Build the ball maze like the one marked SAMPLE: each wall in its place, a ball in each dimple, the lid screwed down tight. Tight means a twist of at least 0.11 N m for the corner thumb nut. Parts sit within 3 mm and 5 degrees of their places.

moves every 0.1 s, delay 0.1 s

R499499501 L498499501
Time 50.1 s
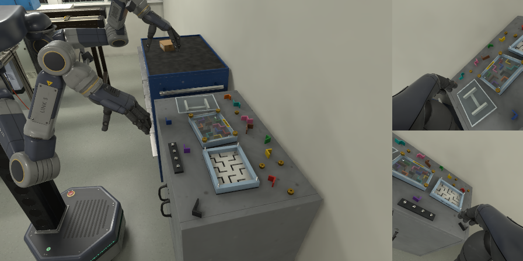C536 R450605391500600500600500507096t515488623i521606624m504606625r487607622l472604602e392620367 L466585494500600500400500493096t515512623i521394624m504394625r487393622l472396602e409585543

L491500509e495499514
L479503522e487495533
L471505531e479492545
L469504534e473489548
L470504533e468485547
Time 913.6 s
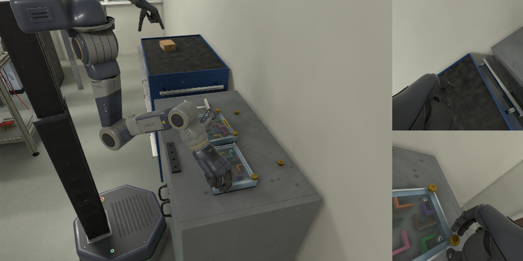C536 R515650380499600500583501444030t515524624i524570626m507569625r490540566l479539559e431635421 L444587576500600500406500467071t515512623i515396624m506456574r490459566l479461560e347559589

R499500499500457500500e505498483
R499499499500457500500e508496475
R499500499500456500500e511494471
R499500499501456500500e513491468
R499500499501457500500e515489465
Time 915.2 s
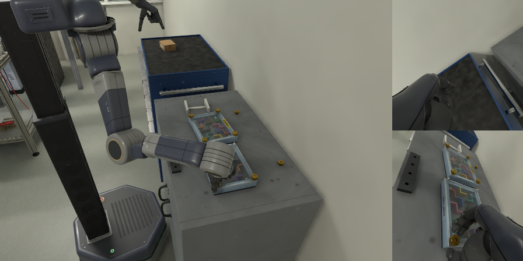C536 R515650379500600500526500597030t515524624i524570626m507569625r490540566l479539559e449620388 L444587576500600500406500467071t515512623i515396624m506456574r490459566l479461560e347559589

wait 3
Rt500505500i500493499m499495500
hold
Rt500505500i500494500m500495500
Rt500504500i500496500m500495500
Rt500504500i500495500m500495500
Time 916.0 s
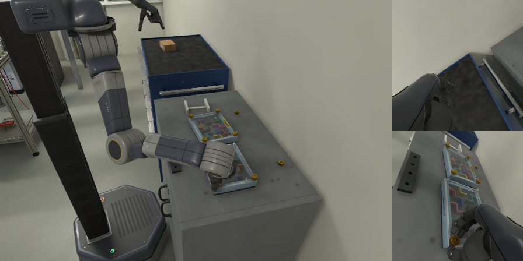C536 R515650379500600500526500596020t515529624i524563625m506564625r490540566l479539559e449620388 L444587576500600500406500467071t515512623i515396624m506456574r490459566l479461560e347559589

Rt500504500i500494500m500495500
Rt500499500i500497500m500499500
Rt500505498i499498499m500497498
Rt501511496i499497498m500495497r500500497l500500498
Rt501516496i499494498m500493497
Rt501514496i499494498r500500497l501500497
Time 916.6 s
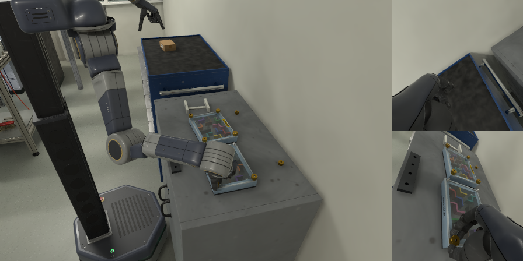C536 R515650379500600500526500596013t515532624i524560625m506560625r490540564l479539558e449620388 L444587576500600500406500467071t515512623i515396624m506456574r490459566l479461560e347559589

Rr500500497
Rm499493497l501501498
Rr500500497l500500498
hold
Rt502513496r500501497l500500498
hold
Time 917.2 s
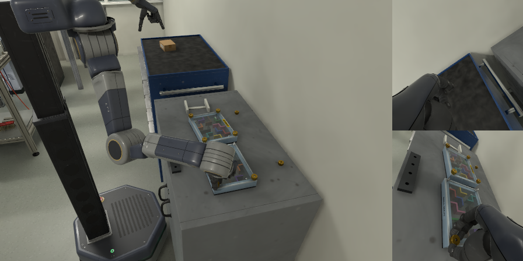C536 R515650379500600500526500596012t515533624i524559625m506560625r490540559l479539554e449620388 L444587576500600500406500467071t515512623i515396624m506456574r490459566l479461560e347559589

Rr500501497l500501498
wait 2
R499499500500505499500r499501499l500501499
R499499500500512499500
R499499500500519500500
R499499500500523500500
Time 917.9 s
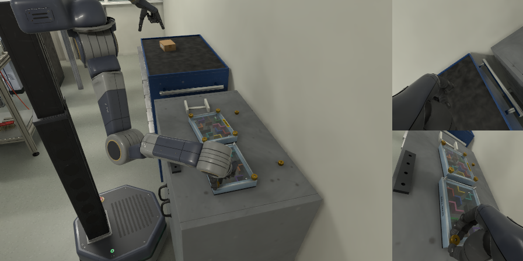C536 R515650379500600500538500593012t515533624i524560625m506560625r490542556l478541551e446623391 L444587576500600500406500467071t515512623i515396624m506456574r490459566l479461560e347559589

R499499500500525500500
R499499500500526500500
R499499500500526500500e486511517
R499499500500526500500e486510518
R499499500500526500500e488509520
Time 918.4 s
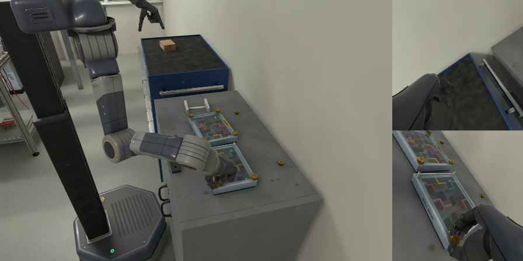C536 R515650379500600500577500564012t515533624i524560625m506560625r490542556l478541551e439629400 L444587576500600500406500467071t515512623i515396624m506456574r490459566l479461560e347559589

R499499500500526500500
R500500500499525500500
R500500500499525500500
R500499500500526499500
R500499500500526499500
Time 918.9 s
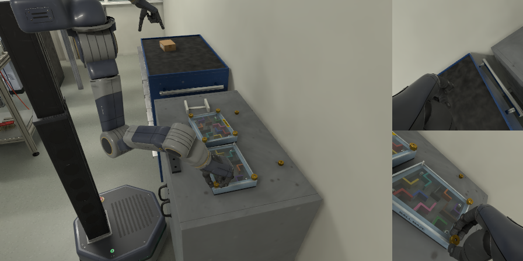C536 R515650379500600500598500520012t515532624i524559625m506560625r490542556l478541551e434633412 L444587576500600500406500467071t515512623i515396624m506456574r490459566l479461560e347558589

R500499500500525500500
R500499500500525500500
R500499499500526500500t501513496i499493497m500495498r500501499
R499499499500526500500
R499499500500526500500
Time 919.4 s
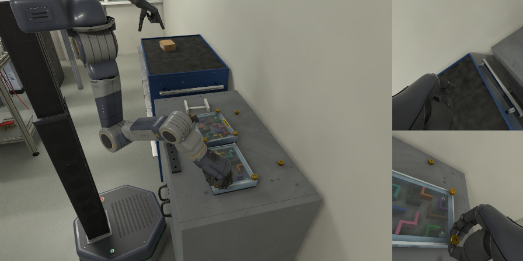C536 R515650379500600500596500471012t515532624i524559625m506559625r490542556l478541551e431635420 L444587576500600500406500467071t515512623i515396624m506456574r490459566l479461560e347558589

R500499500500526500500
R500499499500525500500
R499499499500525500500
R499500499500526500500
R500500499500526500500
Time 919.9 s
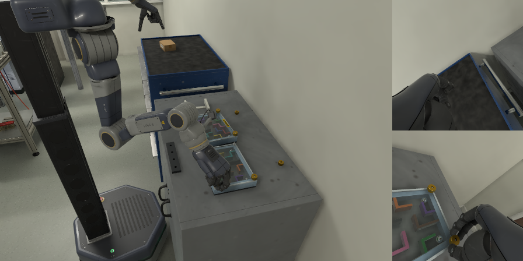C536 R515650379500600500574500433012t515533624i524559625m506560625r490543556l478541551e430635422 L444587576500600500406500467071t515512623i515396624m506456574r490459566l479461560e347558589

R500499499500526500500
R499499499500526500500e513498487
R500500499500526501500
R500500499500526501500
R499499499500526500500
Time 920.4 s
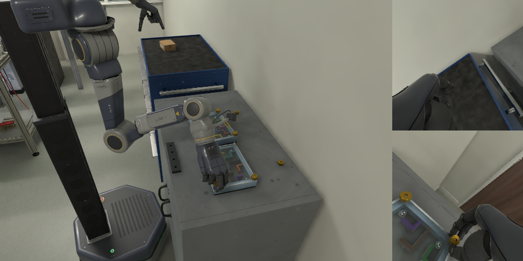C536 R515650379500600500529500404012t514532624i524559625m506560625r490543556l478541551e438634416 L444587576500600500406500467071t515512623i515396624m506456574r490459566l479461560e347559589

R499499499501525500500
R499500499501521500500
R499499499500515500500
R499499499500507500500
R499499499500502500500t503513496
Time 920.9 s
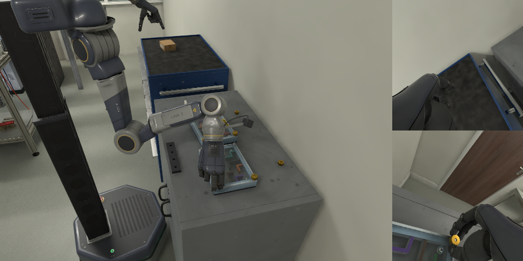C536 R515650379500600500493500400012t514532624i524559625m506560625r490543556l478541551e445632413 L444587576500600500406500467071t515512623i515396624m506456574r490459566l479461560e347559589

hold
hold
hold
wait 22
Rt503514496i498493498
hold
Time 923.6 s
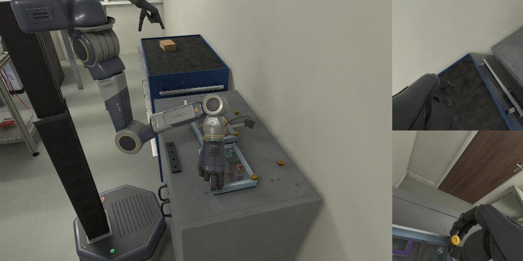C536 R515650379500600500491500400012t515532624i524559625m506560625r490543556l478541551e446632413 L444587576500600500406500467071t515512623i515396624m506456574r490459566l479461560e347559589

Rt503512496i498494498
Rt501505499i499497499m500498499
Rt499500500i501500500m500501500
Rt499498500i501502500m500502500
Rt500497500i500503500m500503500
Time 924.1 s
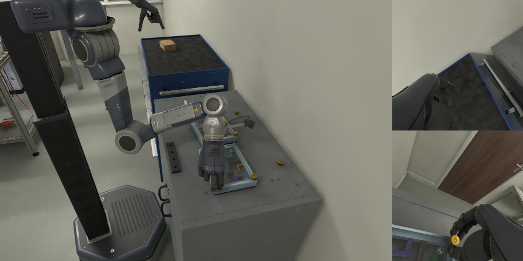C536 R515650379500600500491500400014t515531625i524560625m506560625r490543556l478541551e446632413 L444587576500600500406500467071t515512623i515396624m506456574r490459566l479461560e347559589

R499500500t500497500i500504500m500504500
Rt500494500i500507500m500507500r500499504l500500502
Rt500496500i500506500m500506500r500499503l500499503
Rr500498506l501498506
Ri499502500r500499504
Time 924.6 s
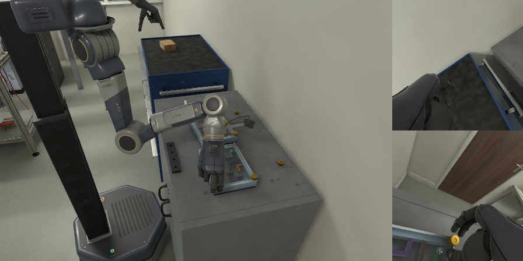C536 R515650379500600500491500400028t515525624i524568625m506568625r490542559l478541554e446632413 L444587576500600500406500467071t515512623i515396624m506456574r490459566l479461560e347559589

Rl500500503
Rr500500502l500500502
Rr500500502l500500502
Rr500500502
Rr500500502
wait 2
R499500499500494500500
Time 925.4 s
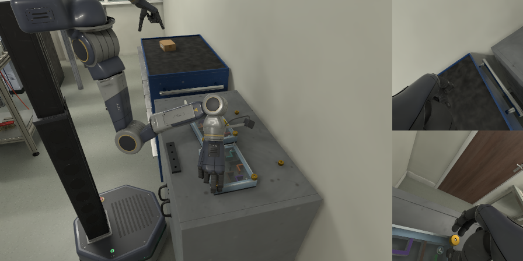C536 R515650379500600500491500400029t515524624i523569625m506569625r490541565l479539559e446632413 L444587576500600500406500467071t515512623i515396624m506456574r490459566l479461560e347559589

R499500499500486500500
R499500499501471500500
R499500500501457500500
R498499500500453499500
R499499499500455499500
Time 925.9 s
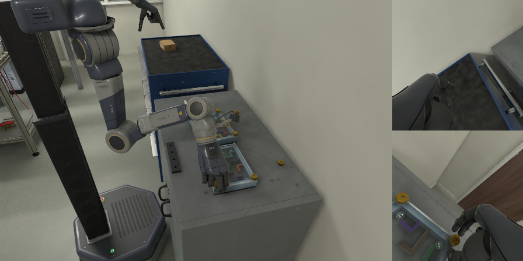C536 R514650379499600501549501413029t515524624i523569625m506569625r490541565l479539559e434635419 L444587576500600500406500467071t515512623i515396624m506456574r490459566l479461560e347559589

R500499499500456499500
R500500499500457499500
R499500499500457499500
R499500499500457500500e503498486
R499500499500457500500e507496477
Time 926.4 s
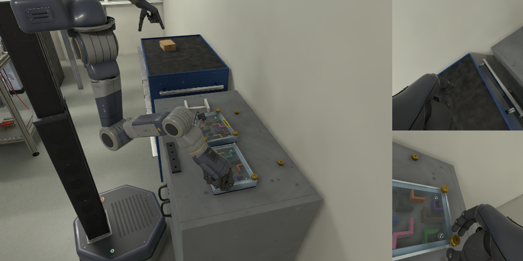C536 R515650380500600500595501469029t515524624i523569625m506569625r490541565l479539559e431635421 L444587576500600500406500467071t515512623i515396624m506456574r490459566l479461560e347559589

R499500498500456500500e510494472
R499499499500456499500e513492469
R499499499500457499500e514490466
R499500500501457500500
R499500500501457501500
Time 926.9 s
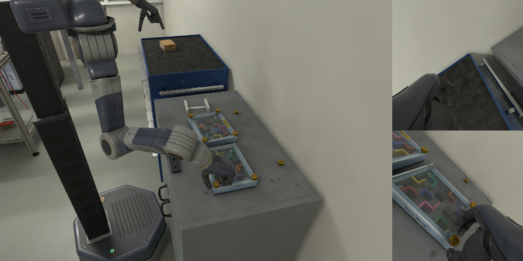C536 R515650379500600500583500555029t515524624i523569625m506569625r490541565l479539559e438630402 L444587576500600500406500467071t515512623i515396624m506456574r490459566l479461560e347559589

R499499499500457500500
R500499499500458500500
R499499499500466500500
R499499500500476500500
R499499500500487500500
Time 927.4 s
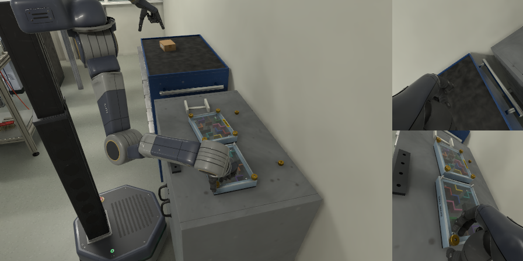C536 R515650379500600500530500595029t515524624i523569625m506569625r490541565l479539559e448620388 L445587576500600500406500467071t515512623i515396624m506456574r490459566l479461560e347559589

hold
hold
hold
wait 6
Rt500505500i500496500m500495500
hold
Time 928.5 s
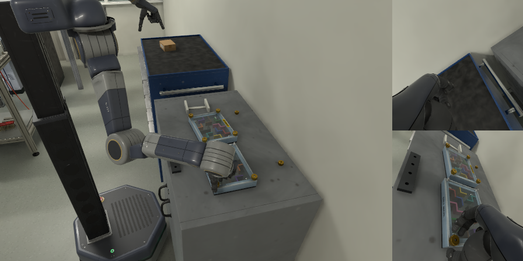C536 R515650379500600500526500597029t515525624i523569625m506569625r490541565l479539559e449620387 L444587576500600500406500467071t515512623i515396624m506456574r490459566l479461560e347559589

Rt500505500i500496500m500495500
Rt500505500i500496500m500495500
Rt500504500i500496500m500495500
Rt500505500i500496500m500495500
Rt500499500i500496500m501500500
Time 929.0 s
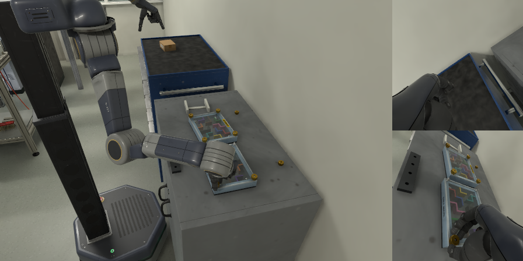C536 R515650379500600500526500596015t515531625i523562625m506561626r490541565l479539559e449620387 L444587576500600500406500467071t515512623i515396624m506456574r490459566l479461560e347559589

Rt500502499i501500500m500499499
Rt501512497i499496499m500495498r500500499l500500499
Rt502521493i499493497m499490496r500500497l500500497
Rt502525490i498489496m499488495l501500497
Rr500500497
Rt501520493i498491497m500490496r500500497l501501498
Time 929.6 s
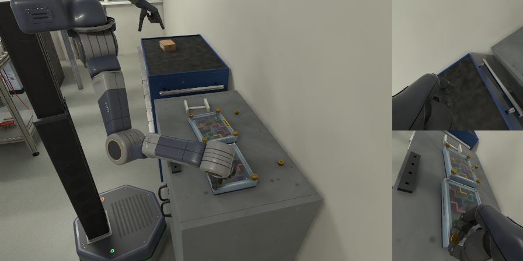C536 R515650379500600500526500596010t516534624i524560625m505559625r490541563l479540557e449620387 L444587576500600500406500467071t515512623i515396624m506456574r490459566l479461560e347559589

Rt501516495i498492498m501491497l500500498
Rr500500497l500500498
Rl500500498
Ri499493497m499492496r500501497l500501498
hold
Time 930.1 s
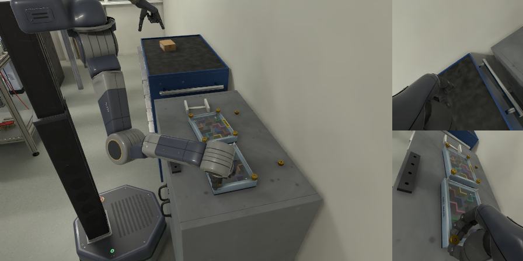C536 R515650379500600500526500596012t516533625i523560625m506559626r490541558l479540553e449620387 L444587576500600500406500467071t515512623i515396624m506456574r490459566l479461560e347559589

hold
Rr500501498l500501499
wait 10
R499500500500504500500
R499500500500509500500
R499500500500515499500
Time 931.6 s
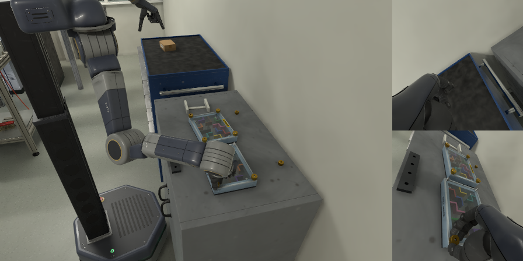C536 R515650379500600500528500596011t516533624i524560625m505559625r490542556l478542551e448620388 L444587576500600500406500467071t515512623i515396624m506456574r490459566l479461560e347559589

R499500501500519499500
R499500500500520500500
R499500500500520500500t501519493r500501500l500500499
R500500500500521500500t501520493i498492498m500491496
R500500500500521500500
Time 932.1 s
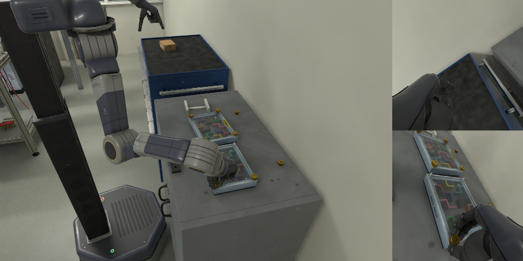C536 R515650379500600500559500581011t515533624i524560625m505559625r490542556l478542551e443626394 L444587576500600500406500467071t515512623i515396624m506456574r490459566l479461560e347559589

R500499500500520500500t502522492i498491497m500490495e489508513
R500500500500520500500t502524491i499490496m500489495e489507513
R500500500500521500500
R500500500500521499500
R500500500500520499500
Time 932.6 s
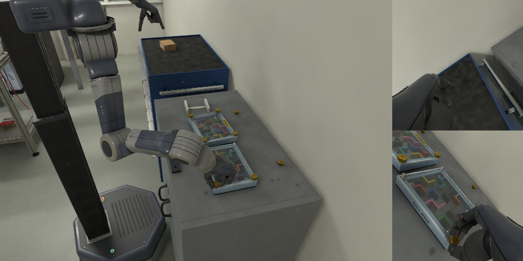C536 R515650379500600500588500548011t514533624i524559625m506559625r490543556l478542551e437631404 L444587576500600500406500467071t515512623i515396624m506456574r490459566l479461560e347559589

R500500500500520500500
R500500500500520500500
R500500500500520500500
R500500500500520500500t504525491
R500500500500521500500
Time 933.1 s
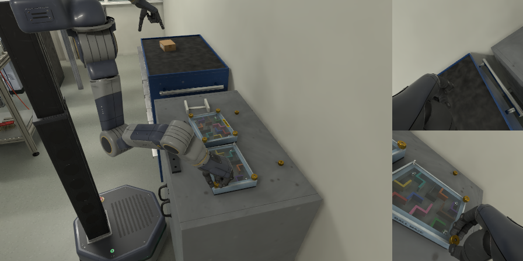C536 R515650379500600500599500516011t514533624i524559624m506559625r490543556l478542551e434633411 L444587576500600500406500467071t515512623i515396624m506456574r490459566l479461560e347559589

R500500500500521500500
R500500500500519500500
R500500500500516500500t505525490
R500499500500511500500
R500499500500506500500
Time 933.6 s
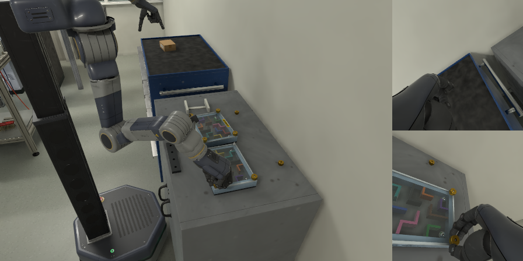C536 R515650379500600500598500479011t514533624i524559624m506559625r490543556l478542551e431635418 L444587576500600500406500467071t515512623i515396624m506456574r490459566l479461560e347559589

hold
hold
hold
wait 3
Rt506525490m499488494
hold
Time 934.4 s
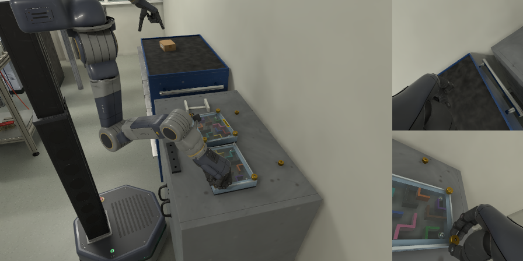C536 R515650379500600500596500473010t514533624i524559625m506559625r490543556l478542551e431635419 L444587576500600500406500467071t515512623i515396624m506456574r490459566l479461560e347559589

hold
hold
hold
Rt502524490i497490496
hold
